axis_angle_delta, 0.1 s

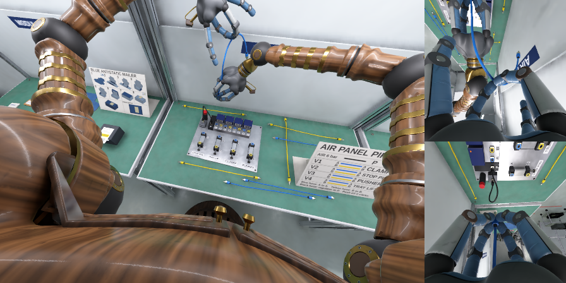R 701 142 323, -2 57 -82, -70 58 42, 9, tips 0 -15 178, 15 1 178, 1 14 177, -14 0 178. L 761 103 575, 14 -62 -77, 66 64 -39, 0, tips 0 9 164, 116 0 177, 0 -8 164, -116 0 177. Base. Camera 104 19 868, 49 13 -86, 25 -97 0

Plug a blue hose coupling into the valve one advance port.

right position: 0.0 0.0 0.0; gripper: 0.0; thumb: 0.0 1.6 -1.0; index: -2.5 -0.1 -1.6; middle: -0.1 -2.2 -1.4; ring: 2.2 0.0 -1.4
left position: 0.0 0.0 0.0; thumb: 0.0 -1.9 -1.8; index: 0.0 0.0 0.0; middle: 0.0 2.9 -2.8; ring: 0.0 0.0 0.0
base: 0.0 0.0 0.0
